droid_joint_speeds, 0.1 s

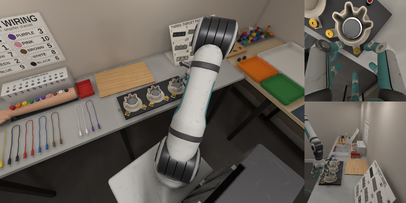R joints 57 39 94 7 48 60, 393 -464 94, 6 7 -100, -52 -85 -9, 87, tips 0 -56 147, 46 -15 147, 29 40 147, -29 39 147, -43 -14 147. Torso joints 679. Base. Head -37 54. Camera 1 140 816, 47 -36 -81, -60 -80 0

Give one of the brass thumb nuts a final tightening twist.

[0.02, -0.01, -0.01, 0.05, 0.01, -1.38, 0.58, 0.000, 0.034, 0.000, -0.040, 0.019, 0.000, -0.019, -0.026, 0.000, 0.019, -0.025, 0.000, 0.032, 0.020, 0.000, 0.000, 0.000, 0.000, 0.00, 0.00, 0.00]
